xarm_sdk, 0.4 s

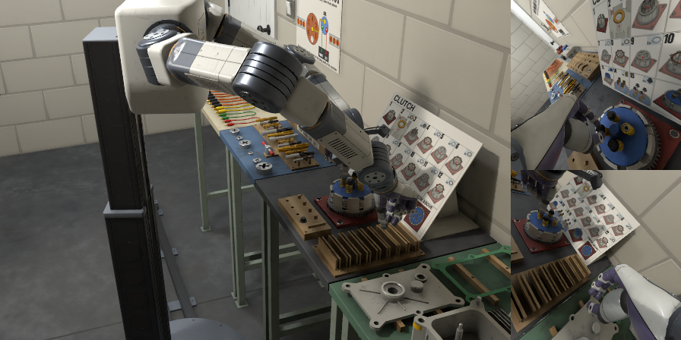R 567 -296 1022, 0 0 -100, 71 70 0, 10, tips 15 34 124, 23 59 125, 6 59 126, -10 40 66, -21 39 59. L 505 28 977, -1 -1 -100, -2 -100 1, 1, tips 15 -35 124, 16 -58 125, 6 -44 73, -10 -40 65, -21 -39 58. Base. Camera 290 -1413 1746, -2 89 -46, 100 1 -2
right.set_servo_cartesian([566.6, -296.1, 1021.7, -179.9, 0.0, 134.4])
right.set_gripper_position(89)
right.move_thumb(15.3, 34.2, 124.4)
right.move_index(23.2, 59.2, 125.0)
right.move_middle(6.0, 59.3, 125.6)
right.move_ring(-10.1, 40.0, 66.0)
right.move_little(-21.4, 39.2, 59.3)
left.set_servo_cartesian([505.1, 28.3, 977.2, 179.7, 0.4, -1.0])
left.set_gripper_position(9)
left.move_thumb(15.4, -35.0, 124.0)
left.move_index(15.9, -58.4, 125.3)
left.move_middle(6.3, -43.6, 72.8)
left.move_ring(-10.0, -40.4, 64.7)
left.move_little(-21.2, -39.1, 58.3)
base.move(0.0, 0.0, 0.0)

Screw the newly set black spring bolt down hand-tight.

right.set_servo_cartesian([566.4, -296.6, 1021.6, -180.0, 0.0, 134.4])
right.move_thumb(16.1, 34.7, 124.4)
right.move_ring(-10.1, 40.0, 65.5)
right.move_little(-20.7, 39.3, 58.8)
left.set_servo_cartesian([505.6, 27.4, 978.1, 179.0, 0.0, -51.3])
left.set_gripper_position(4)
left.move_thumb(17.3, -53.7, 116.8)
left.move_index(19.9, -39.3, 117.1)
left.move_middle(6.3, -43.7, 68.8)
left.move_ring(-9.9, -40.3, 60.4)
left.move_little(-19.8, -38.7, 54.2)
base.move(0.0, -0.1, 0.0)
